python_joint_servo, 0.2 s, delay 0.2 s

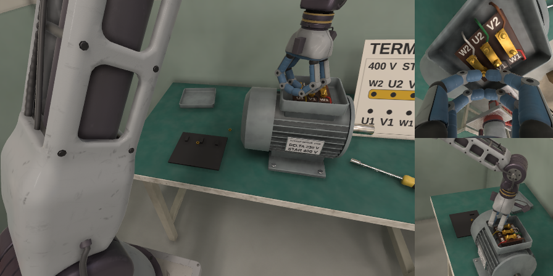R joints 31 28 87 -1 73 98, 791 -288 228, -13 6 -99, -62 -79 3, 5, tips 19 -10 131, 18 11 131, -18 6 130, -18 -6 130. Torso joints 305. Base. Camera 275 -214 535, 70 24 -68, 25 -96 -7
arm.servo_j([0.534, 0.494, 1.515, -0.017, 1.274, 1.709])
arm.gripper.move(0.005)
arm.move_thumb(0.019, -0.010, 0.131)
arm.move_index(0.018, 0.011, 0.131)
arm.move_middle(-0.018, 0.006, 0.130)
arm.move_ring(-0.018, -0.006, 0.130)
torso.move(0.305)
base.move(0.000, 0.000, 0.000)

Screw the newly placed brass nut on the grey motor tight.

arm.servo_j([0.576, 0.485, 1.536, 0.102, 1.236, 1.905])
arm.gripper.move(0.000)
arm.move_thumb(0.019, -0.007, 0.129)
arm.move_index(0.018, 0.003, 0.127)
arm.move_middle(-0.018, 0.003, 0.128)
arm.move_ring(-0.018, -0.003, 0.128)
